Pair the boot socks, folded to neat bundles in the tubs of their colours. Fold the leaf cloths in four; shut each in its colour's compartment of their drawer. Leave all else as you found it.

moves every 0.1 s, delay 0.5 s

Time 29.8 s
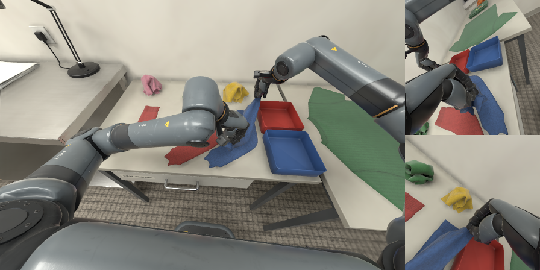C552 R562590374501600501507499600000t516551619i524555624m506556623r487552621e611550278 L524590314499600500411499454000t515451619i524447623m506442625r487449621e419580302 E506552

hold
R501500499 L501500500
R506500496 L506500497
R511499493 L512500493
R513499491 L514500492
R510500492 L513502492
R504506497 L505507497
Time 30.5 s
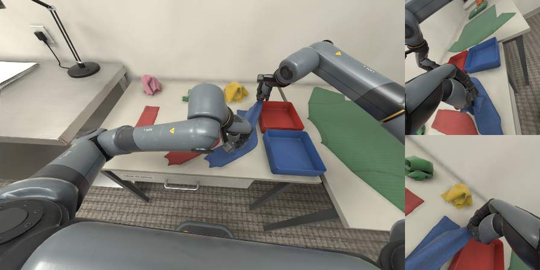C552 R564592372501600501507499600000t516551619i524555624m506556623r487552621e613551275 L526591312499600500411499454000t515451619i524447623m506442625r487449621e422581303 E506552

R497512501 L497512501
R492516505 L491515505
R489515507 L490515506
R488513507 L489514507
R487512507 L488513507
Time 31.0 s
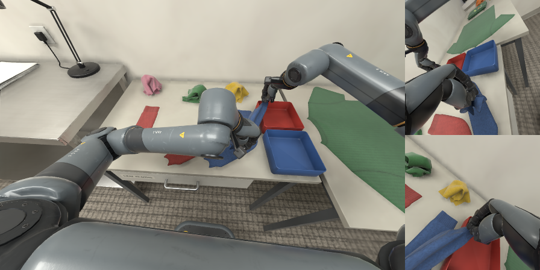C552 R569592369500600501507499600000t516551619i524555624m506556623r487552621e616550270 L532592309499600500411499454000t515451619i524447623m506442625r487449621e427581305 E506552

R488513507 L488513508
R489514506 L489514507
R490515505 L490515506
R492515505 L491515505
R493514505 L493515505
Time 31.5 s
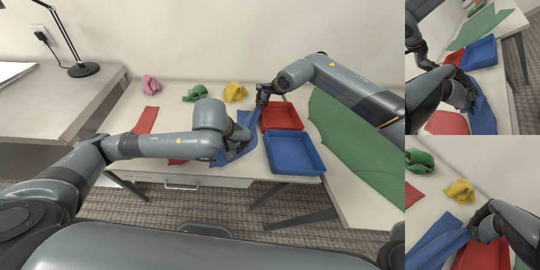C552 R565599372500600500507500600000t516551619i524555624m506556623r487552621e614553273 L527600311499600500411499454000t515451619i524447623m506442625r487449621e422584301 E506552

R494513504 L494513504
R495510502 L495510503
R497507502 L496507502
R498504501 L498504501
hold
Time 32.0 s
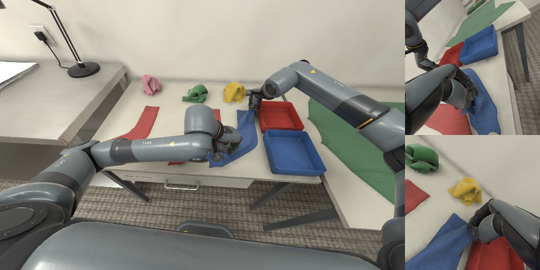C552 R560607375501600500507500600000t516551619i524555624m506556623r487552621e610557278 L522607315499600500411499455000t515450619i524447623m506442625r487449621e415586296 E506552

hold
hold
hold
hold
hold
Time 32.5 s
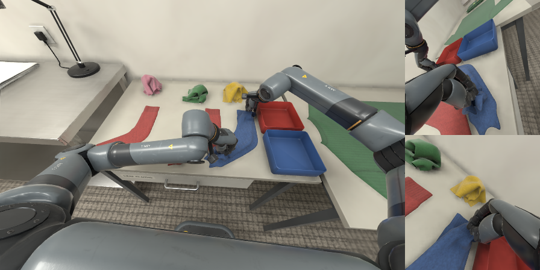C552 R558612376501600500507500600000t516551619i524555624m506556623r487552621e608559279 L520612316499600500411499454000t515450619i524447623m506442625r487449621e412587293 E506552

R501494499 L501494499
R502487498 L502488498
R503481498 L504482497
R505478497 L504478496
R506476496 L505476496
R507476496 L506476496
R507476496 L506476495
R507477495 L507476495
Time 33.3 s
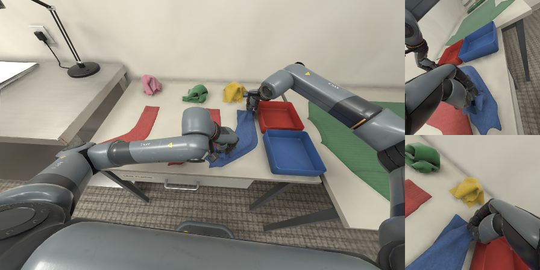C552 R558608376501600501507499600000t516551619i524555624m506556623r487552621e609558279 L521608316499600500411499454000t515450619i524447623m506442625r487449621e412586294 E506552

R508476494 L508476495
R509476495 L509477494
R510481495 L510481494
R509487494 L510487494
R509492494 L509492495
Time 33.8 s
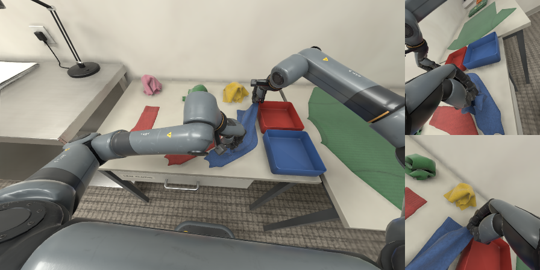C552 R561595374501600501507499600000t516551619i524555624m506556623r487552621e611552277 L524596313499600500411499454000t515450619i524447623m506442625r487449621e417582300 E506552

R508495494 L507495495
L504497497
hold
hold
R500500500
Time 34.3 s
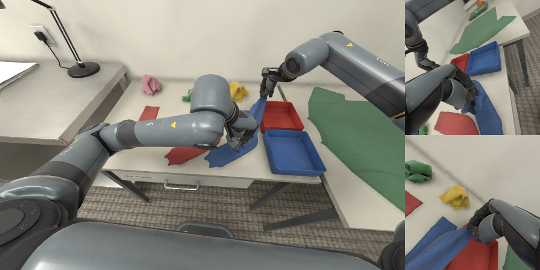C552 R566585371501600501507499600000t516551619i524555624m506556623r487552621e614548273 L529586310499600500411499454000t515450619i524447623m506442625r487449621e425578305 E506552

hold
hold
L500500499
hold
hold
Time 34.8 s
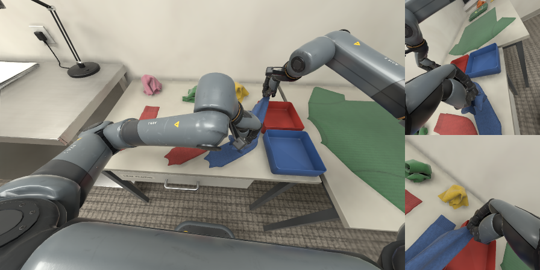C552 R568585370501600501507499600000t516551619i524555624m506556623r487552621e616547271 L530585309499600500411499454000t515450619i524447623m506442625r487449621e427577306 E506552

hold
hold
hold
R503502498 L504502498
R507505497 L507505496
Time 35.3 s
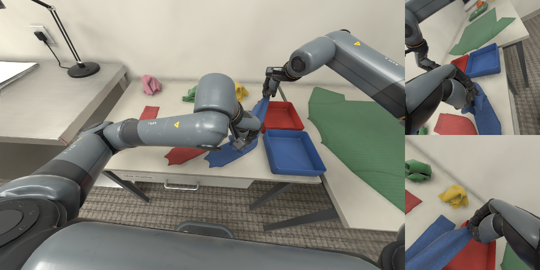C552 R568585369501600500507499600000t516551619i524555624m506556623r487552621e616547271 L530585309499600500411499454000t515450619i524447623m506442625r487449621e427577306 E506552

R508510497 L507509496
R506514497 L505513497
R502517498 L502517499
R500518500 L499517500
R497518501 L497517502
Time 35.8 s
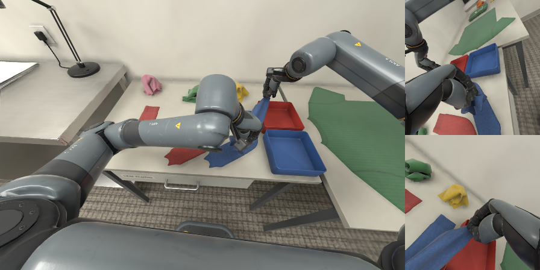C552 R569585369501600501507499600000t516551619i524555624m506556623r487552621e616547271 L531586309499600500411499454000t515450619i524447623m506442625r487449621e428578306 E506552

R495515503 L495516503
R492515504 L493515504
R490514506 L490514506
R489514506 L489514507
R490512507 L489514507
